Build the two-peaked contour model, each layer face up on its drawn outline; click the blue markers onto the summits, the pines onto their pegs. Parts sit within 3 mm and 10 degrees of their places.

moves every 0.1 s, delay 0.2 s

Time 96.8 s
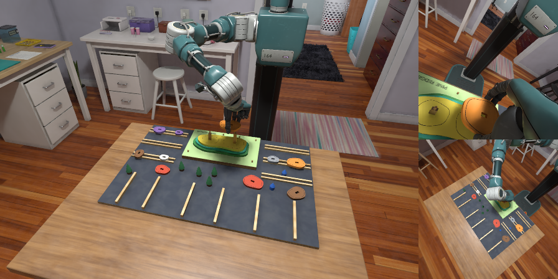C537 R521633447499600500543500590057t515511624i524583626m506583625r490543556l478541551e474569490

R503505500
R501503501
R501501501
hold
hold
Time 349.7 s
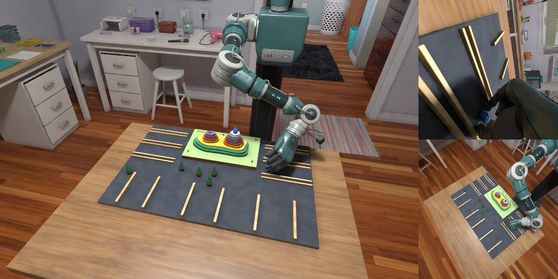C537 R552660423439578512482501402013t515527624i515567626m506544574r490540566l479539560e515589471

Ri501494500
Rt500504500i501492499
Rt500501500i501495499
Rt500506498i501492497m500500498r500500498l500500499
R500500501m500500497r500500497l501500497
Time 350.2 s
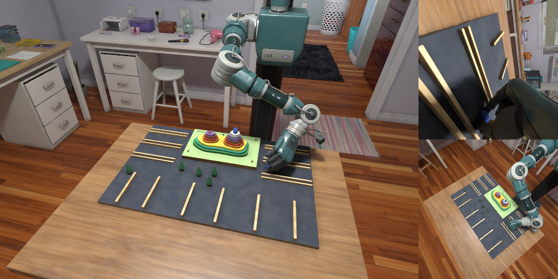C537 R552660422439578512482500402005t515532625i515562626m506544574r490540566l479539560e515589471

R500499501t500508498i501492498m500500497
Rt501506499i501494499m500500497r500500497l501500497
R501497501m500500497r500500497
R501496501m500500497r500501498l500501498
R501494501
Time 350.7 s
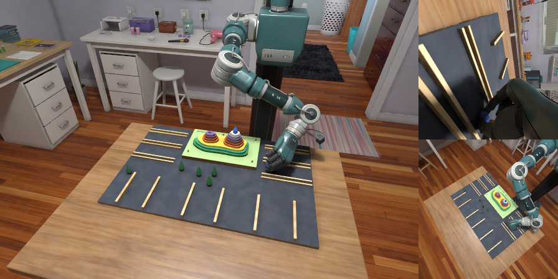C537 R552660423439578512482501402004t515533625i516560626m506544571r490540563l479539557e515589471

R500493501
R501493500
R501496500
hold
hold
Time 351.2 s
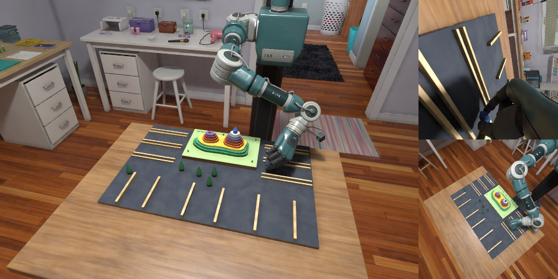C537 R552658423439578512482500402004t515532625i516560626m507544568r490541561l479540555e514588471

hold
hold
R500500501
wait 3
R500498502
R500496502
R499491502
R498487502
R496482502499500498500
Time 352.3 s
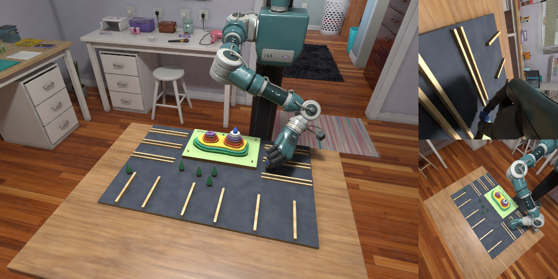C537 R552657423439578512482500402004t515532625i516560626m507544568r490541561l479540555e514587471

R495478503499500496500
R493474504499500492500
R491472504498500488500e469483508
R488472505497500484500
R485475506497500482500
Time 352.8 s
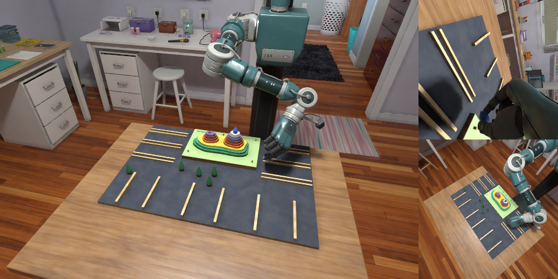C537 R549646424446583510482500402004t515532625i516560626m507544568r490541561l479540555e507582472

R481480507497500481500
R478484507497500481500
R477489507497500481500
R477492507497500481500
R478495507497500481500e458505537
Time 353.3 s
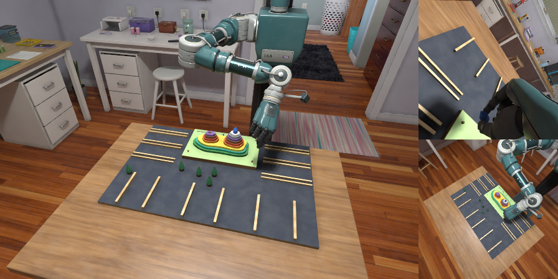C537 R541636427475597505483500402004t515532625i516560626m507544568r490541561l479540555e484578482

R477497507497500481500
R477497507497500481500
R477499507497500481500t501507498i501495499
R478498507496500481500
R478499508497500481500
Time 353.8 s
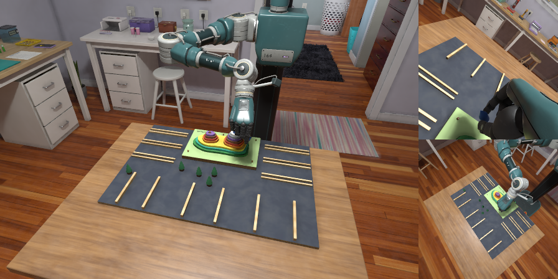C537 R530634430509600499483501401004t515532625i516560626m507544568r490541561l479540555e464581501

R478498509497500481500
R477499509497501481500
R478500511496500481500
R478501513497500481500
R478502515497500481500
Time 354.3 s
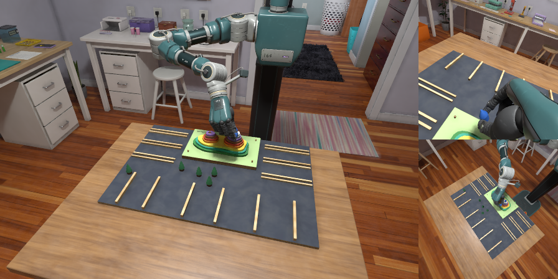C537 R519634434541591494483501402004t516534625i516560627m507544568r490541561l479540555e451584523

R478503517497500481500
R478504520496500482500
R479505521497500483500
R480505523497501486500
R480505524498501490500
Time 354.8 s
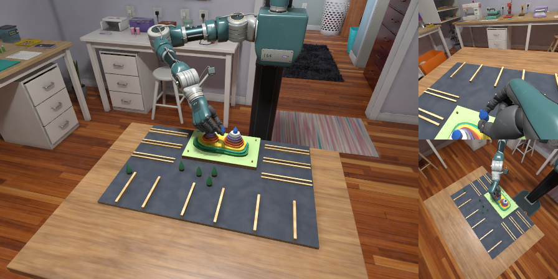C537 R508635442568572489483500401004t516534625i516560627m507544568r490541561l479540555e446585543

R482505523499500495500
R486505520
R491507514
R495509509
R499510505
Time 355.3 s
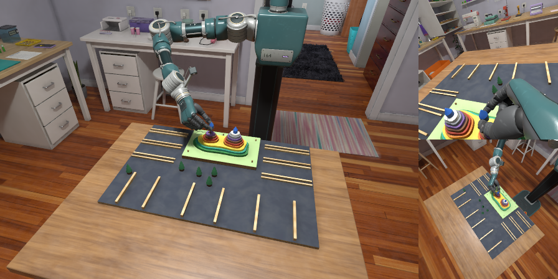C537 R499637453576563487482500402004t516534625i516560627m507544568r490541561l479540555e446583558

R501507502
R502503500
hold
hold
hold
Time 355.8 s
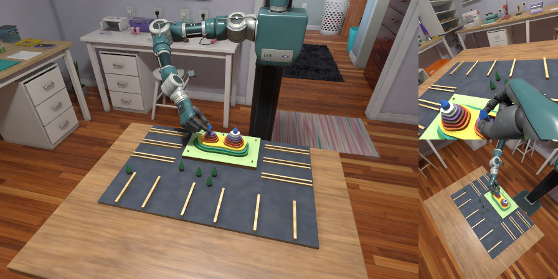C537 R497641454576563487483500401004t516534625i516560627m507544568r490541561l479540555e446583559

hold
hold
R502498501
hold
hold
R502499500
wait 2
R502500500499500500500
R502500500498500500500
R501500500497500499500
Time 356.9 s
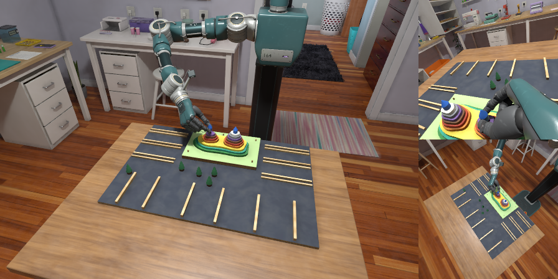C537 R498641454576563487483500401004t516534625i516560627m507544568r490541561l479540555e446583559

R501500500497500499500
R501500500497500499500
R502500500
R502501500499500500500
R502501500
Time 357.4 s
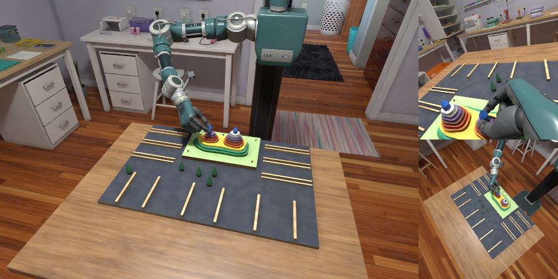C537 R498641454577562484483496402004t516534625i516560627m507544568r490541561l479540555e446584559

R502501500
R502502500
R501502500
R501502500
R502501500
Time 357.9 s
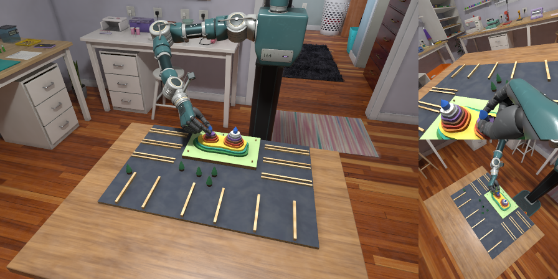C537 R498642454577561484483495402004t516534625i516560627m507544568r490541561l479540555e446584559

R502502500
hold
R501501500
hold
hold
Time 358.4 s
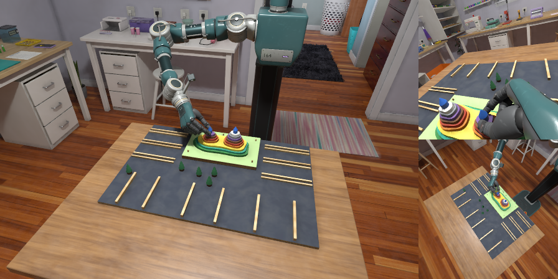C537 R498644454577561484483496402004t516533625i516560626m507544568r490541561l479540555e446585559

Rt498505498i500494498
hold
hold
R502501501t499507498i501494498r500500499
Ri501493498m500500499
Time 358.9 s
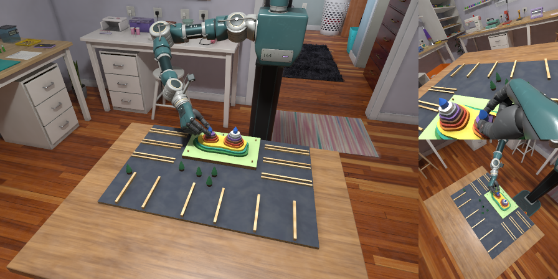C537 R498644454577561484483495402004t517533624i516560626m507544568r490541561l479540555e446585559

R502502501r500501498l500501499
Rt498507498
Rm500500499
hold
hold
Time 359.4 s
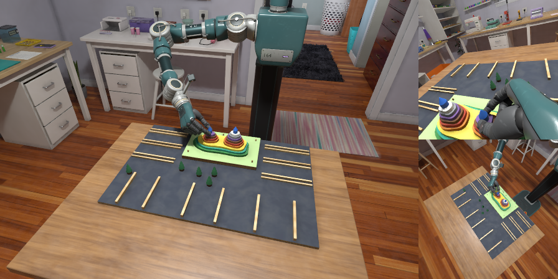C537 R498644454577561484483495402004t517533624i516559626m507544567r490542559l479541554e446585559

R502500500
R502498500
R502497500
R501496501
Rt498506499i501495499
Rr500500501
Rt500506499i501494498m500500501
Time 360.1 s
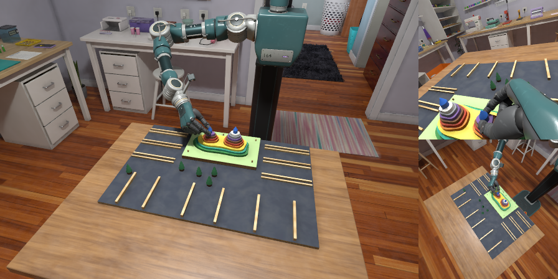C537 R498643454577561484483496402004t515533624i515560626m507544567r490542559l479541554e446585559

R502498500r500499501l500499501
hold
Ri501493498
Rt501507498
Ri501492498m500500499r500501499l500501499
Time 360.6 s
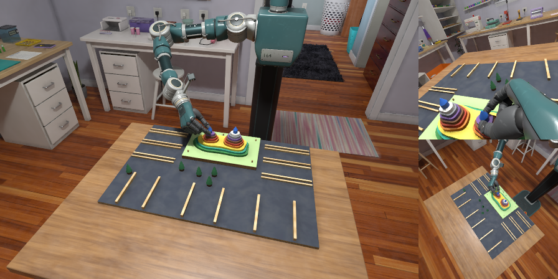C537 R498643454577561484483496402004t514533625i515560626m507544568r490541560l478540555e446585559

Rt501506499i501494499
Rt500502500i500498500r500500499l501500500
R501499500t500499500i500501500m500500501r500499501l500499501
Rt500499500m500500501
Rt500498499i500502499
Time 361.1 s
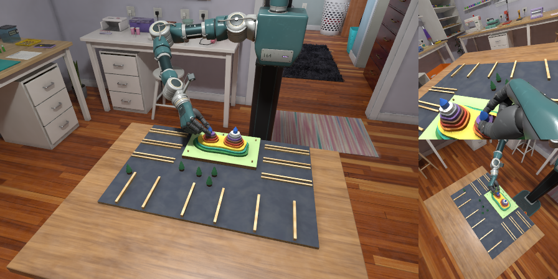C537 R498643454577561484483495402005t514532625i515561627m507544567r490542560l479540554e446585559

R502500501t500498500i499503500
Rt500494500i499506500m500500501r500500501
R501497501t501492500i500508500m500499503r500500502l501500502
R501494500t501495499i500506499m500499504r500499503
R501489500r500499503
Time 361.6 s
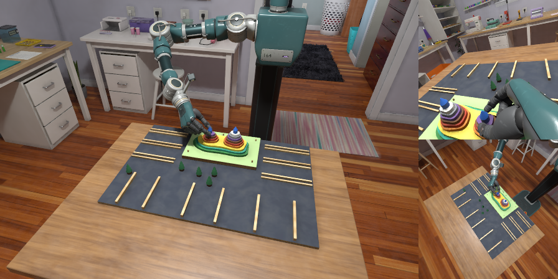C537 R498643454577561484483495402012t514528625i515565626m507544569r490541561l478540555e446585559

R502486500i500501500m499500502r500500502l500500502
R501483501m499500502r500500502
R501483501l500500502
R501487501t500500501i500499500
R502491500
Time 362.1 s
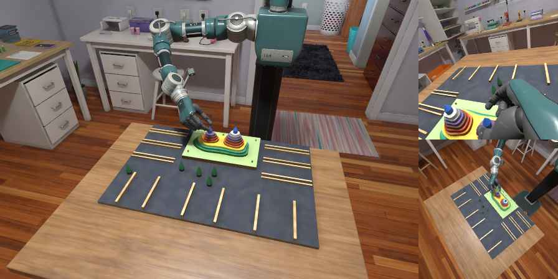C537 R498637454577561484483495402017t515524624i515570626m506543573r490540565l479540558e446583560

Rm500501501
hold
hold
R500499499500500501500t500498500i499501500
R499499496500500502500
R497499493500500503500i500501500
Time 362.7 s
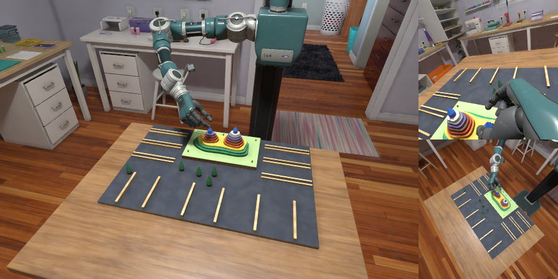C537 R498634454577561484483495402017t515524625i515570626m506544574r490540566l479540559e446582561

R494499490501500505500
R492498487501501508500
R492498484501501510500
R491498483502501512500
R490497482503501513500
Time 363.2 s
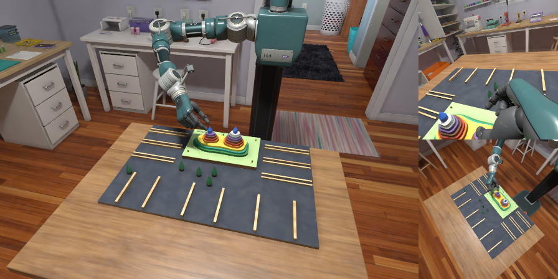C537 R495634450573567484483495402020t515522625i515571626m506544574r490540566l479540559e446583558

R488497481503502516500
R489497481503502518500
R489497480503502519500
R488498480503502519500
R488499480503502519500e503498475
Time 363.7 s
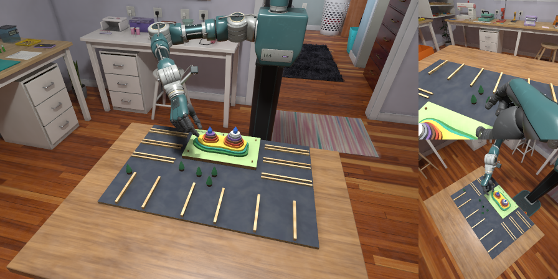C537 R488634440554583486482496402020t515522625i515571626m506544574r490540566l479540559e446584550

R488499480503502519500
R489501479503502519500
R489507479503502519500
R489515479503502519500
R489523481503502518500
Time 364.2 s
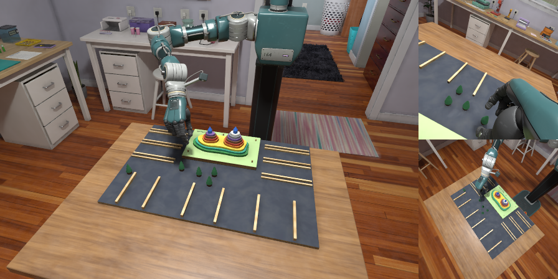C537 R480634429523597491480495402020t515522625i515571626m506544574r490540566l479540559e447584537

R493529487502501512500
R496532493501500506500
R498531498
R500527500e503508495
R501521500
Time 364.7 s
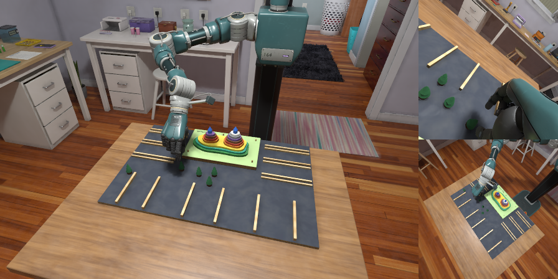C537 R474647421499600495479495402020t515522625i515571626m506544574r490540566l479540559e451588525

R502515500
R502511501
R502506501
R501502501
hold
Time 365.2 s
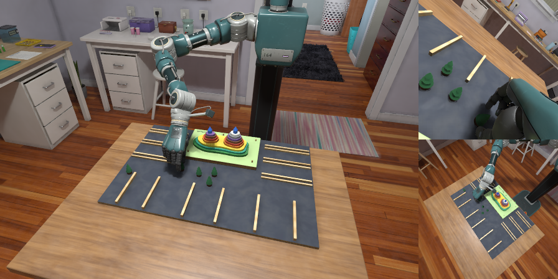C537 R474657421499600495479495402020t515522625i515571626m506544574r490540566l479540559e452592524

R501500501500501501500
hold
hold
Rt500505500i499496500
R502499501t501507500i500494500
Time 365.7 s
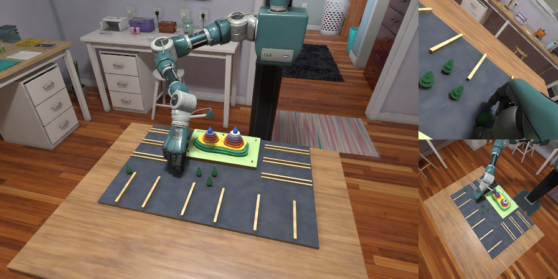C537 R474658421498600495479494402020t515522625i515571626m506544574r490540566l479540559e453592524

Ri500493500
R502499500t500506500i500493500
Rt500505500i501493500
Rt500505500i501493500
Rt500506500i501493500
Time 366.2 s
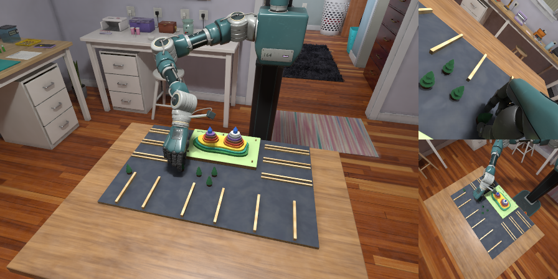C537 R474658421498600495479494402010t515529625i515564626m506544574r490540566l479540559e453592524

R501499501t500505498i500495498m500500499
Rt500506498i501493497m500500497r500501498l500500498
Rr500500497
Rt500509498i501491498m500500497l501500497
Rt501509498i501492498m500500497r500500497
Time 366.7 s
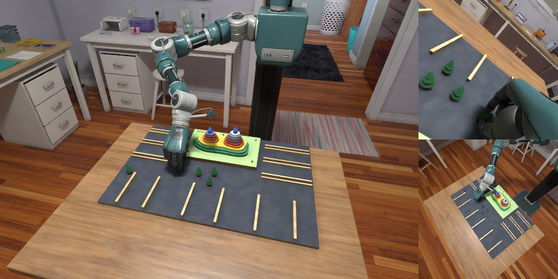C537 R474658420498600495479494402004t515532625i516559626m506544573r490540565l479540559e453592524

Rm500500497r500500497l500500498
hold
Rm500500497r500501498l500501498
hold
hold
hold
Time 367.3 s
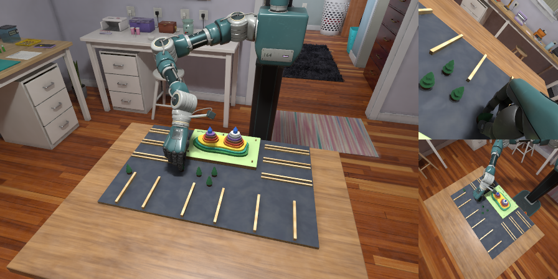C537 R474658420498600495479494402004t515533625i516559626m506544568r490541560l479540554e453592524

hold
R500500501
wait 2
R501500501
hold
R501499501
R501497502
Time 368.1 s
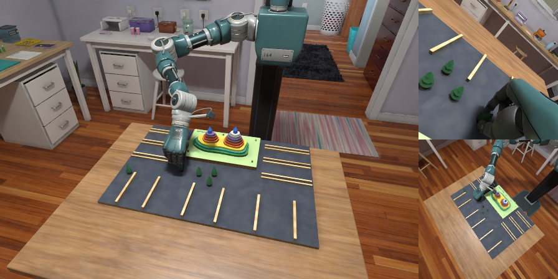C537 R474658420498600495479494402004t515533625i516559626m506544567r490541559l479541554e453592524

R501494502
R502489503
R503485505
R504482509
R505482515
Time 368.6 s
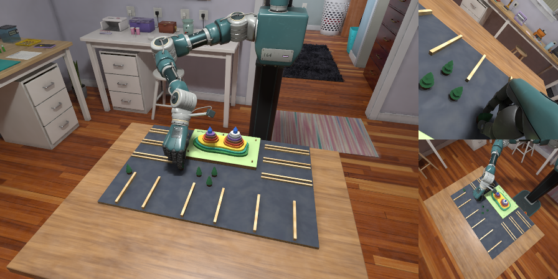C537 R474656421498600495479494402004t515533625i516559626m506544567r490541559l479541554e452591524

R506484522501500501500
R507489527
R508495530501499501500
R508499529
R507501526501500501500
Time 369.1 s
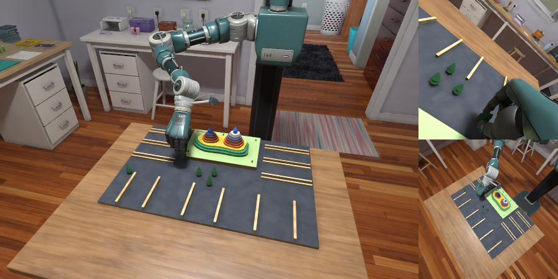C537 R476648430497600495479495402004t515533625i516559626m506544567r490541559l479541554e449588531

R506502520
R505506514
R503508508
R501507503
hold
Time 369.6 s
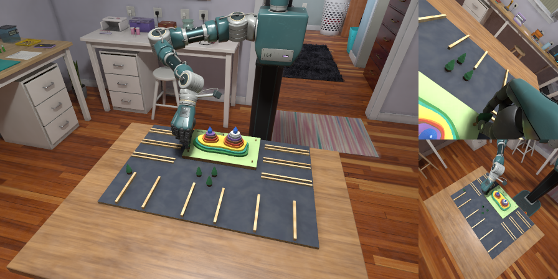C537 R479649441496600496479495402004t515533625i516559626m506544567r490541559l479541554e447587540

R501501501
R501500501
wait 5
R501500500
R500501500
R501502501
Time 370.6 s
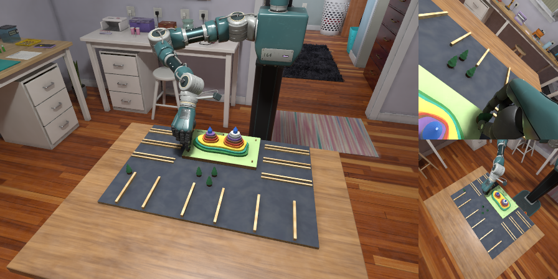C537 R479651442496600496479495402004t515533625i516559626m506544567r490541559l479541554e447587540

R501502501
R501503501
R501503501
R501503501e500497498
R501502500
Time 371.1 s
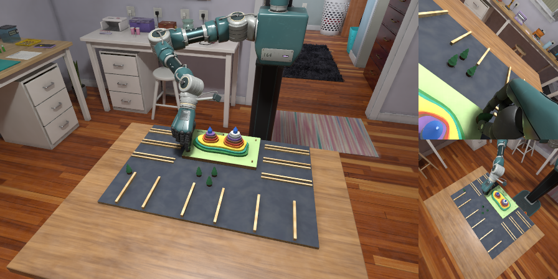C537 R479653442496600496479495402004t515533625i516559626m506544567r490541559l479541554e447588540

R501502500
hold
R501502501
hold
hold
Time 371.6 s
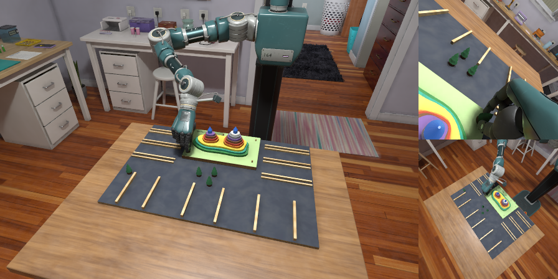C537 R479654442496600496479495402004t515533625i516558626m506544567r490541559l479541554e447587539

R501499501
R501498501
hold
R501498501
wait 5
Rt501504499i501496499
R500499500t500499500i500499500
Ri500501500
Rt500499500i500502500
Rt500498500i500503500
Ri499503500
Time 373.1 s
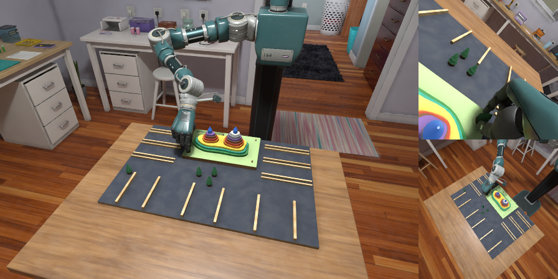C537 R479653442496600496479495402006t516531625i516559626m506544567r490541559l479541554e447587539

R502497501t499492499i499508499m500500502r500500502l500500502
R502494501t499494499m500498504r500498503l500500503
R502489501t499497499m500499504r500498503
R501485501m500499504r500499503
R501482501t500501500l500500502
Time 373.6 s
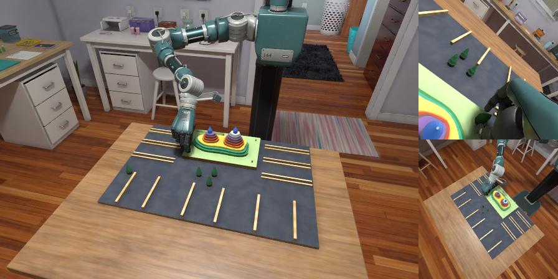C537 R479652442496600496479495402015t515525624i515566625m506544569r490540561l479541555e447587540

R501482501m500500502r500500502
R501487501m500501502r500500502
R501492501r500501502l500498502
R501495500
hold
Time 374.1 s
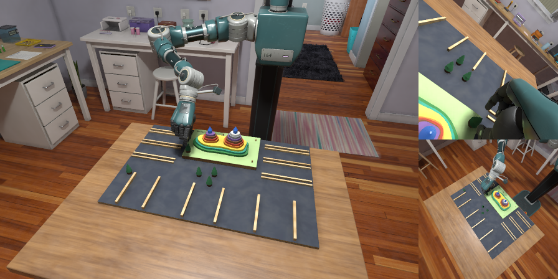C537 R479645442496600496479495402016t515525624i515569625m506543573r490539565l479541558e447585541

hold
hold
R502500499
R504500497
R507500494
R510499491500499500500
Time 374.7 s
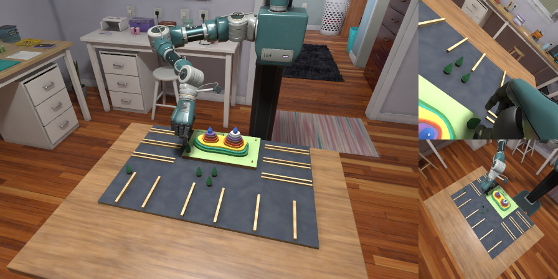C537 R479644442496600496479495402016t515525624i515569625m506544574r490540566l478539560e447585540

R513499487500497500500
R516499484500496500500
R519499480499495500500
R522499477499493499500
R525499473499491499500
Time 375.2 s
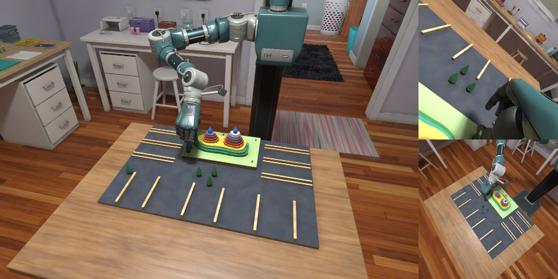C537 R485644435497600496483496402016t515525624i515569625m506544574r490540566l478539560e448586534

R527499470499490499500e512502469
R529499468499490500500
R528501469499491500500
R523509476499493499500
R515517484499495499500
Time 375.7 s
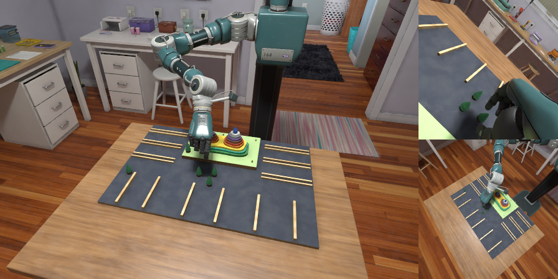C537 R498644420499600495499495400016t515525624i515569625m506544574r490540566l478539560e454588519

R508523493
R503524498
R501520501
R501516501
R502510501
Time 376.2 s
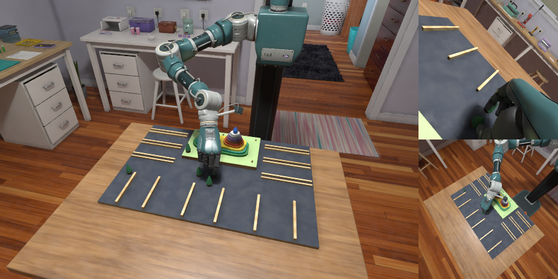C537 R503654413500600494505494400016t515525624i515569625m506544574r490540566l478539560e459593511

R501506501
hold
hold
hold
R502500501t500502500i500498500
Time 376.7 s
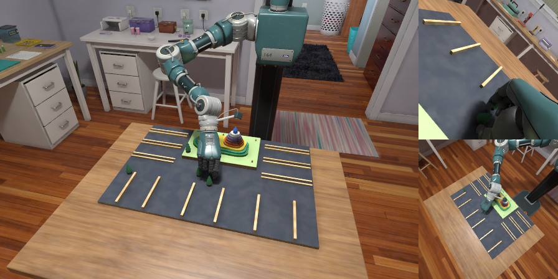C537 R503658413500600494505494400016t515525624i515569625m506544574r490540566l478539560e460596511

R502500502t500504500i500496500
Rt500504500i500496500
Rt500504500i500496500
Rt500504500i500496500
Ri500496500
Rt500503500i500495500
Rt500504500i500495500
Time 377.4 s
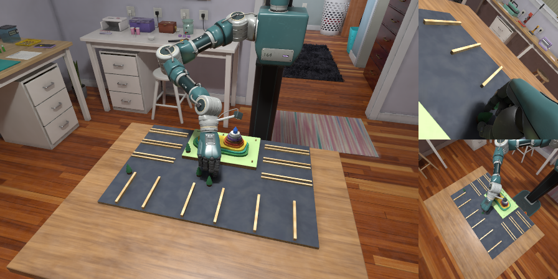C537 R503658414500600494505494400009t515530624i515564625m506544574r490540566l478539560e460596511

Rt500499500i500499500
Rt500504499i501495498m500500499r500500499l501501499
Rt500505498i501494498m500500497r500500497l501500497
Rt501507498
Rm500500497r500500497l500500497
